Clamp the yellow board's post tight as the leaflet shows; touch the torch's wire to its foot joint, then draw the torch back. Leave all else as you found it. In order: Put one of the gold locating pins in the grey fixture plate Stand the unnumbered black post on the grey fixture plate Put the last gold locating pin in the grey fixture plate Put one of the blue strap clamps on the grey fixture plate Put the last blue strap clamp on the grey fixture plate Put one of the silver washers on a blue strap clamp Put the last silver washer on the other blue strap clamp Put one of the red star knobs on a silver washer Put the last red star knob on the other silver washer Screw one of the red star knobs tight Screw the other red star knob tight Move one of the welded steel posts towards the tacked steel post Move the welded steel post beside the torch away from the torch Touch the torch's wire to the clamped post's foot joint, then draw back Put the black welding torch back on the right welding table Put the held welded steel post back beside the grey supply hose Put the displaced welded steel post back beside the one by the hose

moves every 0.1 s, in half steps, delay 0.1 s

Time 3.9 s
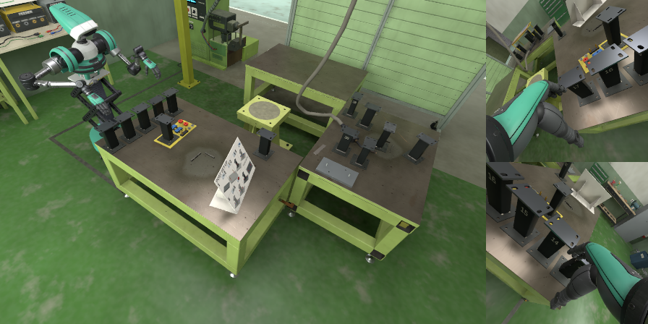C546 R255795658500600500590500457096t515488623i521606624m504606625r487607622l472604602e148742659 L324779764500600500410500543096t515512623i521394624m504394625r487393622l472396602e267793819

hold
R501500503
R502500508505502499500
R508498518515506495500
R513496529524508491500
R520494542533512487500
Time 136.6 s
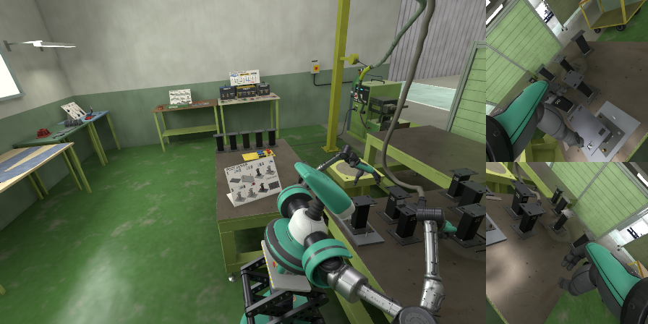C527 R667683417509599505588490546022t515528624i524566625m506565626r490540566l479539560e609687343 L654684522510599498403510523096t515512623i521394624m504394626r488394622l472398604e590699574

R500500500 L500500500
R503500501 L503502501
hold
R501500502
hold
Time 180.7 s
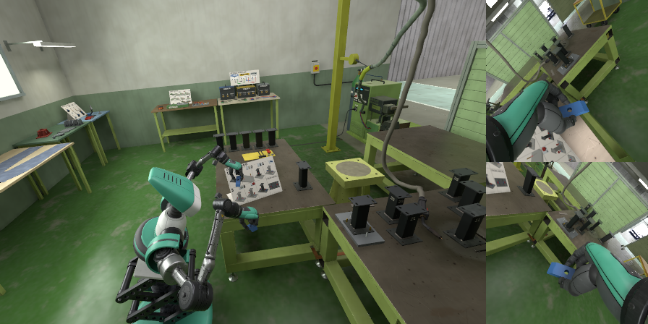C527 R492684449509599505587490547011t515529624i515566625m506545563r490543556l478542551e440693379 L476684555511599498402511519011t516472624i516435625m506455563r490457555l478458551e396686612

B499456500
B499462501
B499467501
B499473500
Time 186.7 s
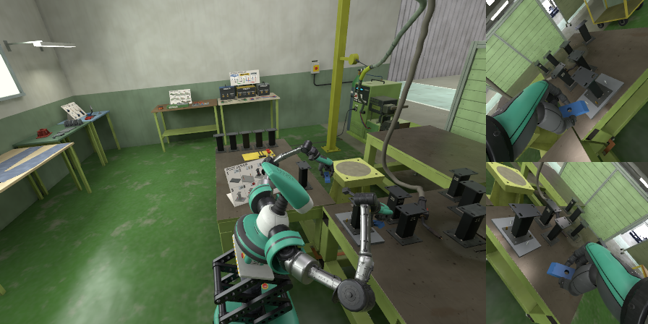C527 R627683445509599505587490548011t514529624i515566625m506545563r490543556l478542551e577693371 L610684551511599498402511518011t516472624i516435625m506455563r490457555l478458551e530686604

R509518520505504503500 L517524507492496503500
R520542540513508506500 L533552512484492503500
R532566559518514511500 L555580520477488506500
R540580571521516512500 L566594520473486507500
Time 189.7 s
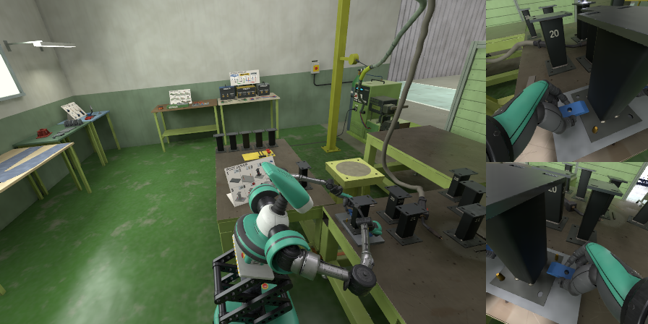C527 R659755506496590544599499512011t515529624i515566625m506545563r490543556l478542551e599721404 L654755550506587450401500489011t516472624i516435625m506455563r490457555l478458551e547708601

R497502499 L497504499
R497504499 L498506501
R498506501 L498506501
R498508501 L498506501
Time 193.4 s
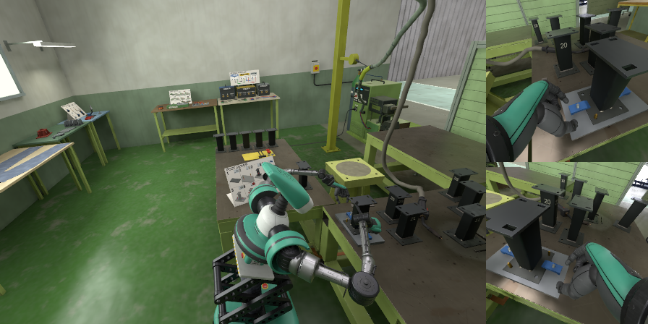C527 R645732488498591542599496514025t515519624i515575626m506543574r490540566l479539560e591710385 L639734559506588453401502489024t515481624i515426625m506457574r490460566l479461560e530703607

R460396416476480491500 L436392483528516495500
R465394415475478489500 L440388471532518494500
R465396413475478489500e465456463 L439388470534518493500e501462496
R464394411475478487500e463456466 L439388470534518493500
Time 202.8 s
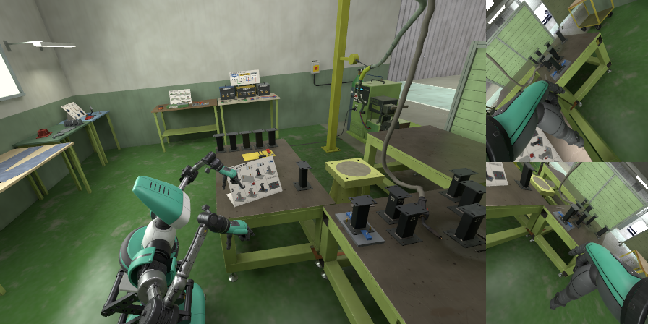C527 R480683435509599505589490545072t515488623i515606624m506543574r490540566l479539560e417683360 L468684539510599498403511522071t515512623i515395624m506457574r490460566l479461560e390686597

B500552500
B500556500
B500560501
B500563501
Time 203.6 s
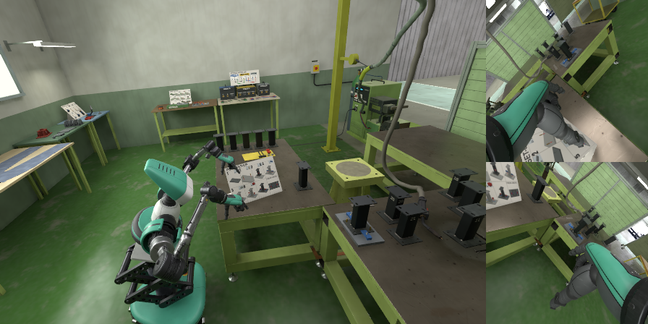C527 R475683480509599505588490545072t515488623i515606624m506543574r490540566l479539560e412683401 L462684585510599498403511521071t515512623i515395624m506457574r490460566l479461560e385686639

B500576501
B500577500
B500578501
B500579501
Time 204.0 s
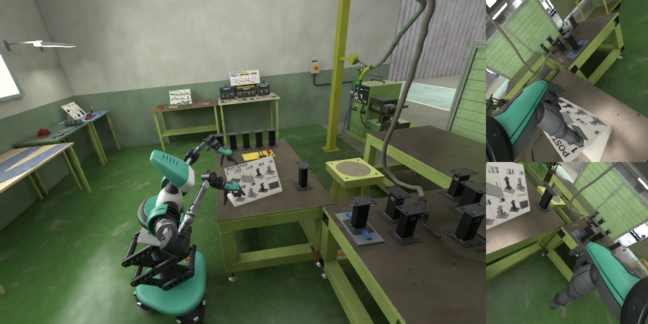C527 R471683511509599505588490546072t515488623i515606624m506543574r490540566l479539560e409683431 L458684616510599497403511521071t515512623i515395624m506457574r490460566l479461560e381686668

B500580501
B500579500
B500579501
B500578501
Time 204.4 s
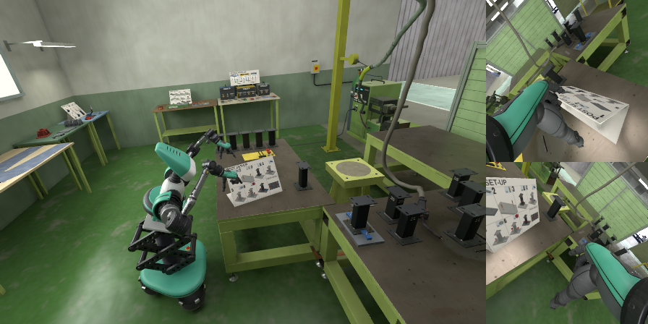C527 R467683543509599505588490546072t515488623i515606624m506543574r490540566l479539560e405683463 L453684648510599497403511521071t515512623i515395624m506457574r490460566l479461560e376686700

B500577501
B500575500
B500574501
B500571501
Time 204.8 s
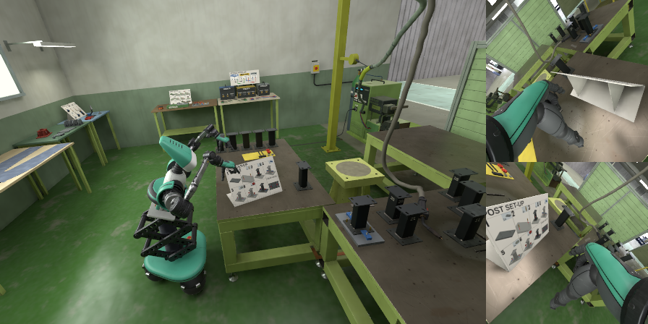C527 R462683577509599505588490546072t515488623i515606624m506543574r490540566l479539560e400683501 L449684682510599498403511521071t515512623i515395624m506457574r490460566l479461560e371686738

B500569501
B500566500
B500563500
B500559501
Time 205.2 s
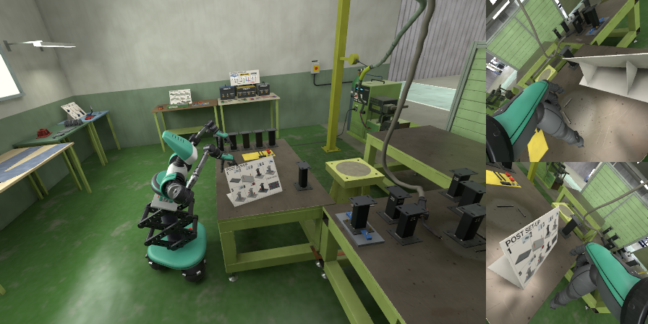C527 R459683604509599505588490546072t515488623i515606624m506543574r490540566l479539560e397683528 L445684709510599497403511521071t515512623i515395624m506457574r490460566l479461560e367686765

B500555501
B500551500
B500547500
B500543501
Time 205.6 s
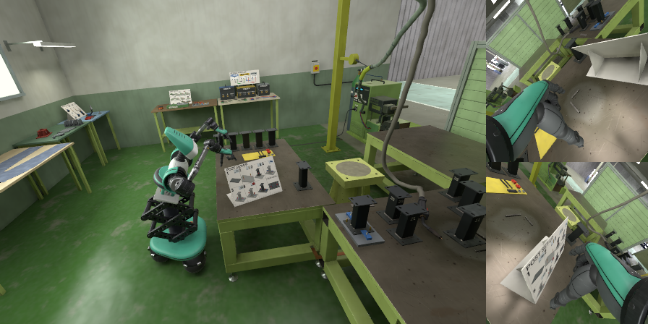C527 R456683623509599505588490546072t515488623i515606624m506543574r490540566l479539560e395683544 L442684727510599497403511520071t515512623i515395624m506457574r490460566l479461560e365686781

B500538501
B500533500
B500528500
B500523500
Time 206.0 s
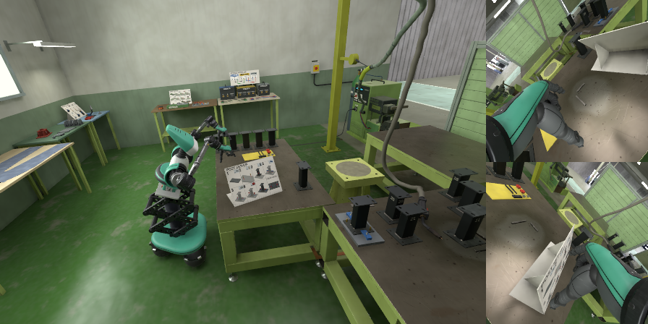C527 R454683638509599505588490546072t515488623i515606624m506543574r490540566l479539560e393683560 L440684742510599497403511520071t515512623i515395624m506457574r490460566l479461560e362686797

B500517500
B500512500
B500507500
B500504500
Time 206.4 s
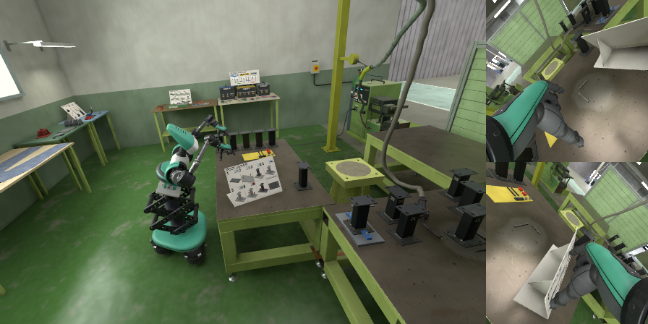C527 R453683644509599505588490546072t515488623i515606624m506543574r490540566l479539560e392683568 L439684749510599497403511520071t515512623i515395624m506457574r490460566l479461560e361686804

B500504500
B500509500
B500515500
B500521500
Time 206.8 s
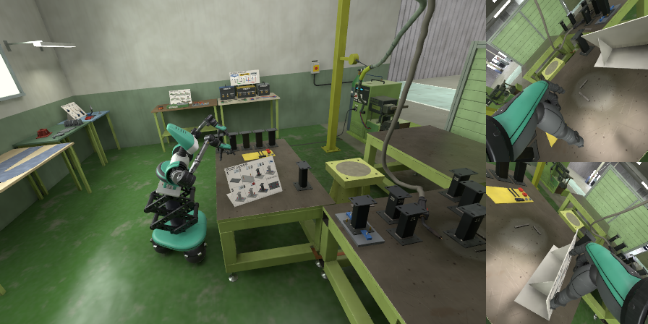C527 R453683646509599505588490546072t515488623i515606624m506543574r490540566l479539560e391683570 L439684751510599498403510520071t515512623i515395624m506457574r490460566l479461560e361686807

B500526501
B500531500
B500536500
B500541500
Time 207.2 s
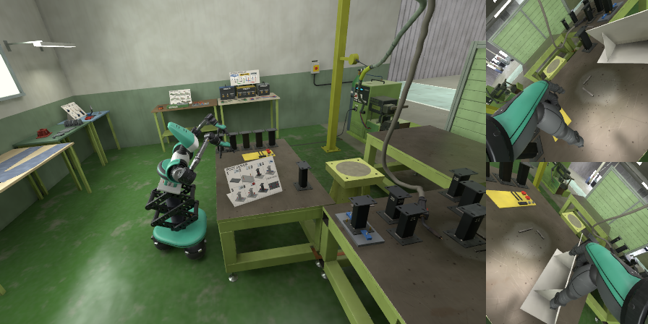C527 R451683658509599505588490546072t515488623i515606624m506543574r490540566l479539560e390683580 L437684762510599498403511520071t515512623i515395624m506457574r490460566l479461560e359686816

B500545501
B500550500
B500554500
B500558500
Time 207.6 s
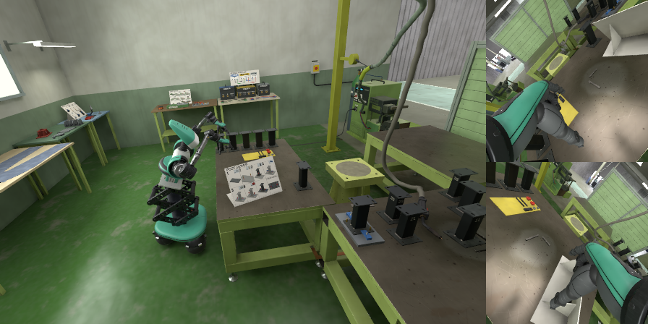C527 R449683676509599505588490546072t515488623i515606624m506543574r490540566l479539560e388683597 L435684780510599498403511520071t515512623i515395624m506457574r490460566l479461560e357686834

B500561501
B500565501
B500568501
B500571500
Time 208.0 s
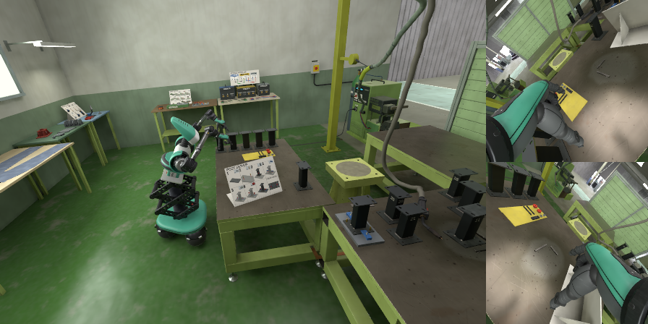C527 R445683701509599505588490547072t515488623i515606624m506543574r490540566l479539560e384683621 L431684806510599498403511520071t515512623i515395624m506457574r490460566l479461560e353686858

B500573500
B500575500
B500577501
B500578501
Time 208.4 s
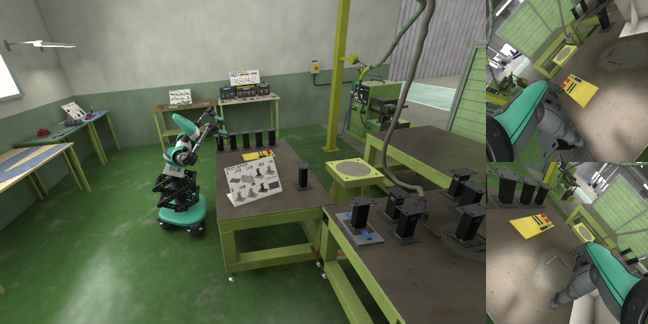C527 R441683734509599505588490547072t515488623i515606624m506543574r490540566l479539560e379683658 L426684839510599498403511520071t515512623i515395624m506457574r490460566l479461560e348686895

B499579501
B500579500
B500579500
B500578500
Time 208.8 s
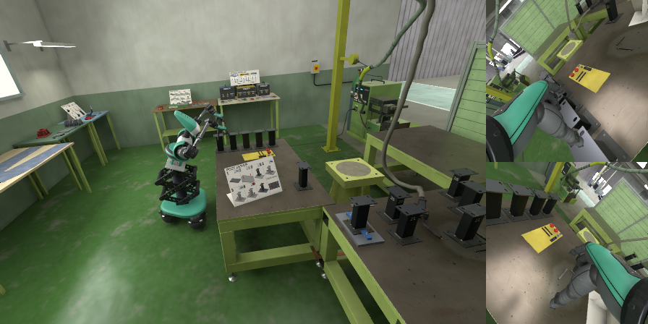C527 R436683766509599505588490547072t515488623i515606624m506543574r490540566l479539560e375683689 L421684870510599498403511520071t515512623i515395624m506457574r490460566l479461560e343686926

B500578501
B500577501
B500576501
B500574500
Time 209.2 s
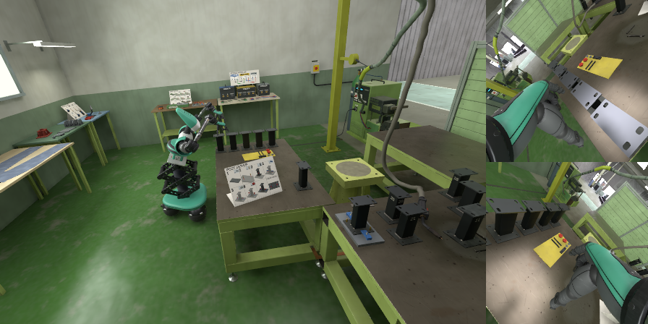C527 R432683797509599505588490547072t515488623i515606624m506543574r490540566l479539560e370683720 L417684901510599498402511520071t515512623i515395624m506457574r490460566l479461560e338686957

B500571500
B500569500
B500566501
B500563501
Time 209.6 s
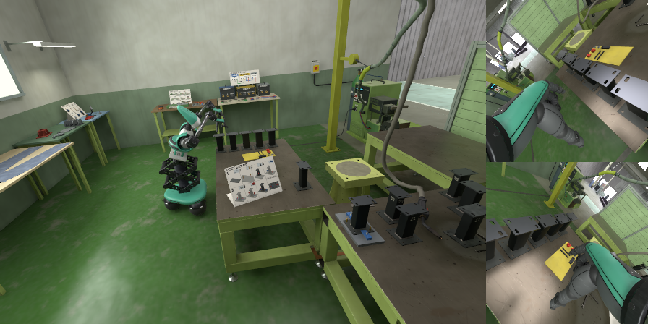C527 R428683825509599505588490547072t515488623i515606624m506543574r490540566l479539560e366683748 L413684929510599498403511520071t515512623i515395624m506457574r490460566l479461560e334686984

B500559501
B500556500
B500551500
B500547500
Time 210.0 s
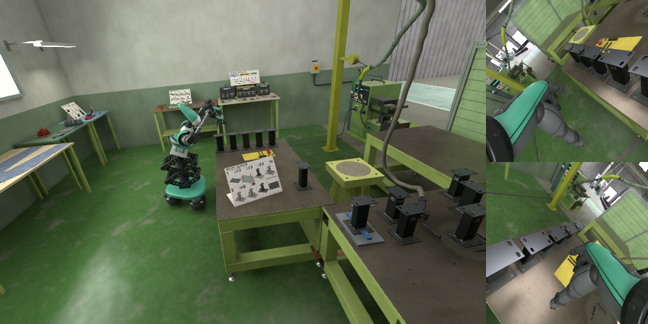C527 R425683845509599505588490547072t515488623i515606624m506543574r490540566l479539560e364683766 L410684949510599498402511519071t515512623i515395624m506457574r490460566l479461560e331686999

B500542500
B500538500
B500533500
B500528500
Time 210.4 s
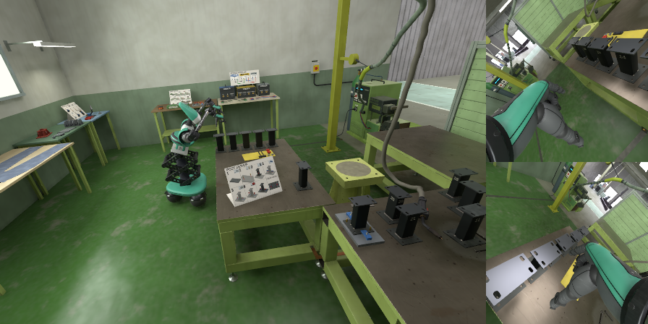C527 R422683862509599505588490547072t515488623i515606624m506543574r490540566l479539560e361683783 L407684966510599498402511519071t515512623i515395624m506457574r490460566l479461560e329686999

B500522500
B500517501
B500512500
hold
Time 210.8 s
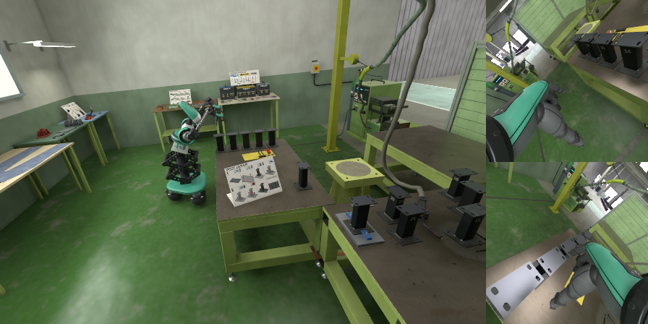C527 R421683870509599505587490547072t515488623i515606624m506543574r490540566l479539560e360683792 L406684974510599498402511519071t515512623i515395624m506457574r490460566l479461560e327686999

B500503498
B500505494
B500510486
B500515478
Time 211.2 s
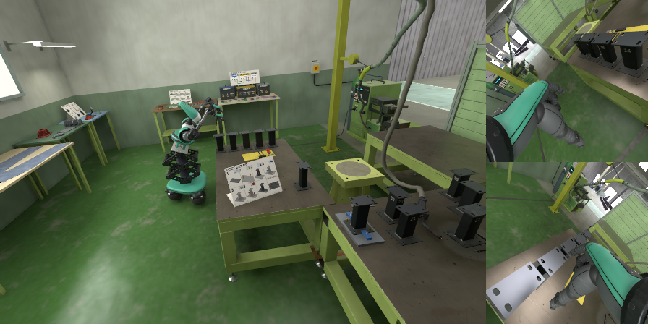C527 R420683870509599505588490546072t515488623i515606624m506543574r490540566l479539560e359683794 L406684974510599498403511521071t515512623i515395624m506457574r490460566l479461560e328686999

B500521471
B501526464
B501531457
B502535450
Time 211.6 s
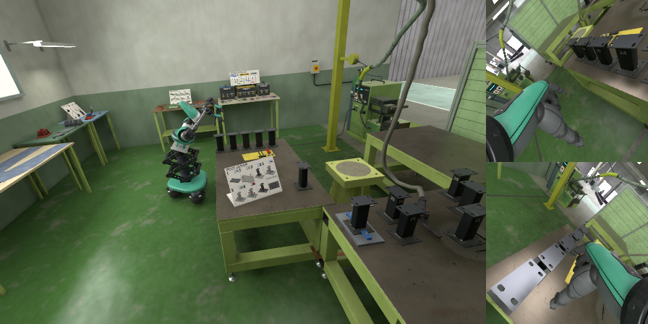C527 R415683867510599504592490537072t515488623i515606624m506543574r490540566l479539560e346683798 L412684972510599497405511530071t515512623i515395624m506457574r490460566l479461560e340686999

B502540444
B503544438
B503549432
B503552427
